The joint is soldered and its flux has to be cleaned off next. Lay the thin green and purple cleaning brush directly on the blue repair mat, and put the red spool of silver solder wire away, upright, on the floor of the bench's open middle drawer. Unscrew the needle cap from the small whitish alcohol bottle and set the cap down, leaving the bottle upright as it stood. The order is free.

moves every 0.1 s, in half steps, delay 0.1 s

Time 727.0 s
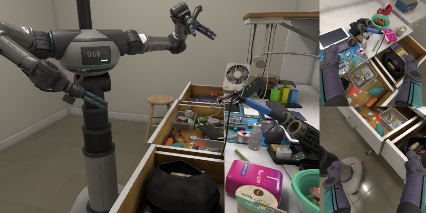C519 R450558421564562546565489425083t500450596i508549597m492549597e379497406 L541507461546550427419491442083t500550596i508451597m492451597e522518538

R500538500e500538500 L500538500e500540500
R500538500e500538500 L500536500e500538500
R498538500e500538500 L500538500e500538500
R498536500e500536500 L500538500e500538500
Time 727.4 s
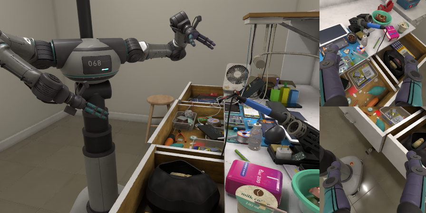C519 R450566421564562546565490425083t500450596i508549597m492549597e379503405 L541515461546550427419491442083t500550596i508451597m492451597e522525538

R500534500e500534500 L500534500e500536500
R500534500e500536500 L500534500e500534500
R500536500e500538500 L500536500e500536500
R500536500e500538500 L500536500e500538500
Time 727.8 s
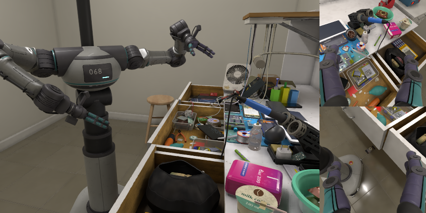C519 R450573421564562546565489425083t500450596i508549597m492549597e379511405 L541523461546550427419491442083t500550596i508451597m492451597e522533538

R500536500e500536500 L500536502e500536500
R500536500e500536500 L500536502e500536500
R500536500e500536500 L498536500e500536500
R500534500e500536500 L498534500e500536500
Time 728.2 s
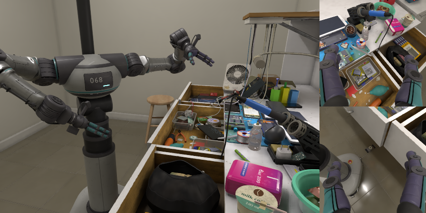C519 R450582421564562546565489425083t500450596i508549597m492549597e379519405 L541531462546550427419491442083t500550596i508451597m492451597e522541538

R500534500e500534502 L500534500e500534500
R500538500e500538502 L500538500e500538500
R500544500e500544500 L500544500e500544500
R498544500e500544500 L500542500e500544500
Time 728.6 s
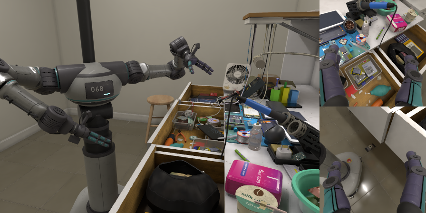C519 R450590420564562546565490425083t500450596i508549597m492549597e379527406 L541539461546550427419491442083t500550596i508451597m492451597e522549538

R498542500e500544500 L500542500e500544500
R500540502e500542500 L500540500e500542498
R500540500e500542500 L500540500e500542500
R500538500e500540500 L500538500e500540500
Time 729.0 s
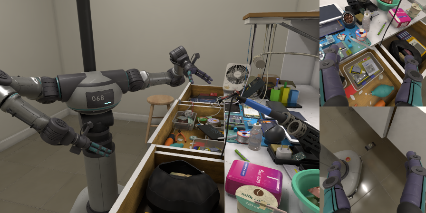C519 R450599421564562546565489425083t500450596i508549597m492549597e379537406 L541548461546550427419491442083t500550596i508451597m492451597e522558538

R500532500e498534502 L500532500e502536498
R500524500e499528504 L498524500e503530495
R500516500e498518502 L498516500e502520498
R500508500 L500508500
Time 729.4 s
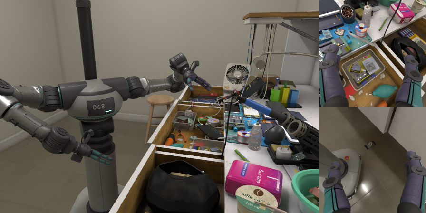C519 R450606421564562546565490425083t500450596i508549597m492549597e379545406 L541555461546550427419491442083t500550596i508451597m492451597e522567537

hold
hold
hold
L515512485505494503500t500498500i500502500m500502500
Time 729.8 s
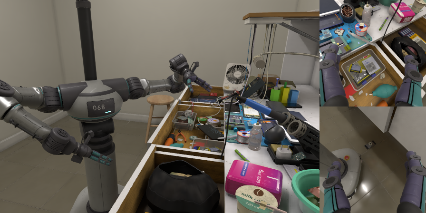C519 R450606421564562546565489425083t500450596i508549597m492549597e379545406 L541556461546550427419491442083t500550596i508451597m492451597e522567537

L530524467509486506500t500495500i500505500m500505500
L541534453514480509500t500495500i500505500m500505500
L548540447515476511500t500495500i500504500m500504500
L552542444517476511500t500496500i500504500m500504500
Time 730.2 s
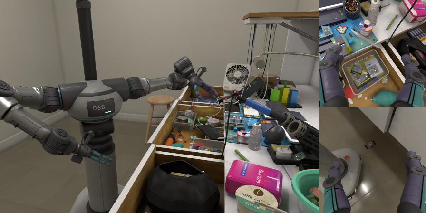C519 R450606421564562546565489425083t500450596i508549597m492549597e379545406 L548561454551559437426492433078t500545596i508456597m492456597e524562532

L551542442517476511500t500497500i500504500m500504500
L548540445516476509500t500497500
L545536450514478509500t500497501i500503501m500503501
L540532457512482508500t500484501i500513501m500513501
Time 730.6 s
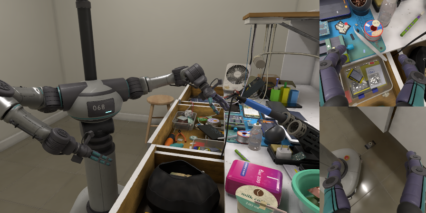C519 R450606421564562546565490425083t500450596i508549597m492549597e379545406 L559571442556570455440496420070t500541596i508460597m492460597e527553517

L533528463510484508500t500500499i500500499m500500499
L528522470507486507500t500495500i500504500m500504500
L521516475507490505500t500507499i500494499m500494499
L512510487
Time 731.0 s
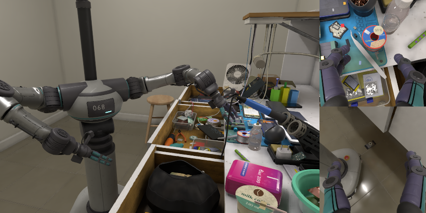C519 R450606421564562546565490425083t500450596i508549597m492549597e379545406 L566577434556576467450499413059t500535597i508465597m492465597e527549503

L504502497502498500500
hold
L500500500
L502504500
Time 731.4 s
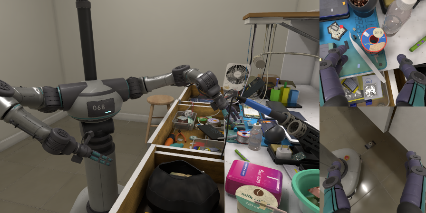C519 R450606421564562546565490425083t500450596i508549597m492549597e379545406 L567577433556576469451500413067t500540596i508461597m492461597e527549499

L513518493
L525534485
L529540482
L527538484
